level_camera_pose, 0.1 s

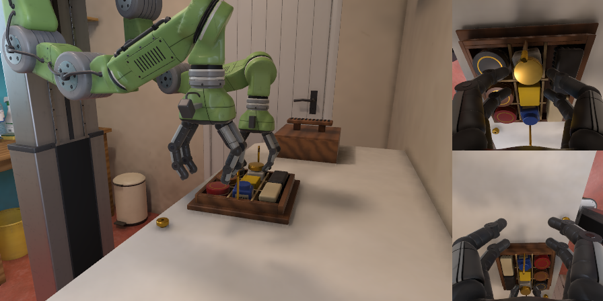R -32 184 538, 0 100 0, -95 0 31, 61, tips 19 -38 146, 18 38 147, -18 37 147, -18 -38 146. L 77 262 822, -4 99 -9, 93 0 -38, 54, tips 18 35 146, 18 -35 146, -18 -35 147, -18 35 147. Base. Camera 333, 0 26 97, 100 0 0
R492546384500600500405500531061t500500500i500500500m500500500r500500500 L519565455496599491593500462054t500500500i500500500m500500500r500500500 B500500500

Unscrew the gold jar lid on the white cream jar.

R492546384500600500405500531060m500500499r500501500 L518565456494599492580500440054
